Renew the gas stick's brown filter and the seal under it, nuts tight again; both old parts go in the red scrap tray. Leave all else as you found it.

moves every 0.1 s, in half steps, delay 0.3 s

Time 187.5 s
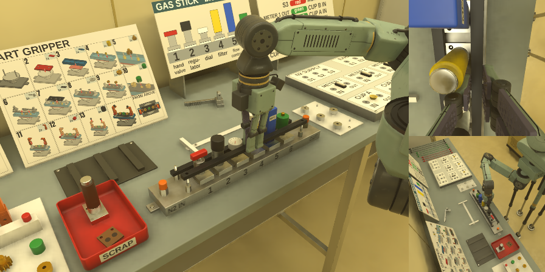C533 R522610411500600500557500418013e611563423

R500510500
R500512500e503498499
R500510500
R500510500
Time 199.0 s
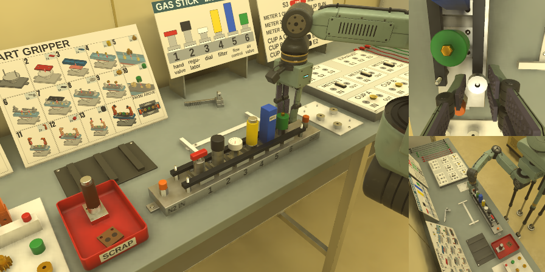C533 R551612447500600500433500575028e632558407

R500500500500382500500e499530510
R500500500500382500500e497498501
R500500500501382498500e497496501
R502500501500380500500e499510504
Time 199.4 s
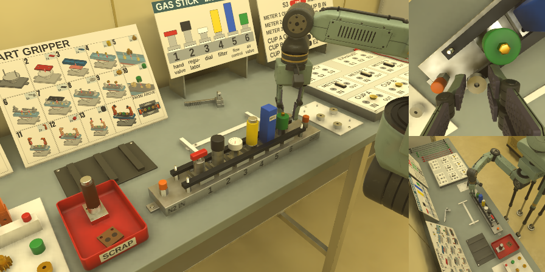C533 R551612447499600500400499496028e633565409

R500502500500380500500e501496498
R500500500500386500500e501494498
R500498500500382500500e499506502
R499500502500384500500e501494498
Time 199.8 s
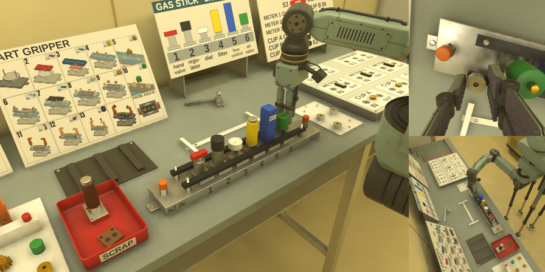C533 R552612447500600499441499419028e632567410

R500502500500382500500e500500500
R500500500500384500500e501510503
R500500500500382500500e501494498
R500500500500382500500e501496498
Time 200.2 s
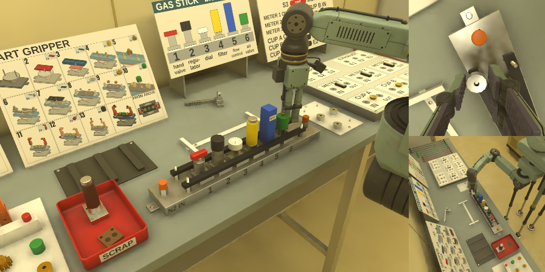C533 R552612447500600500526500403028e632566410

R501500498500382500500e500502500
R500500500500382500500e501496498
R500500500500384500500e502506501
R500500500500398500487
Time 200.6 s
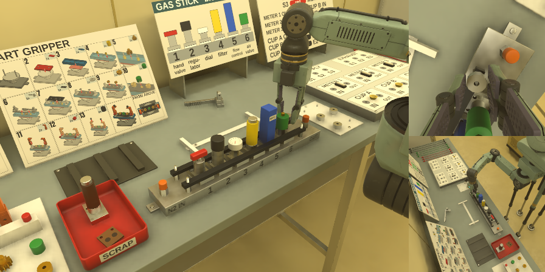C533 R552612447500600500592500460028e632566410

R500500500500480500500e502506501
R500500500500572500500e503478492
R500498500500610500500e501466490
R500498500500618500500
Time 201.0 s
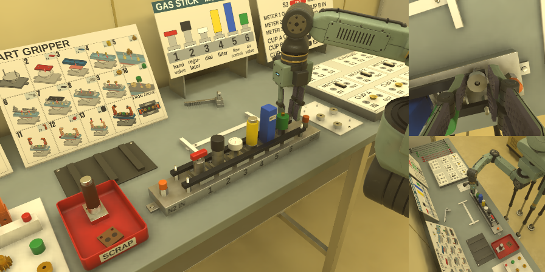C533 R551612447500600500594500533025e632568410

R500498500500618500500e500464489
R501498498500616500490
R501498498500618500500e498460487
R501498498500618500500e497456484
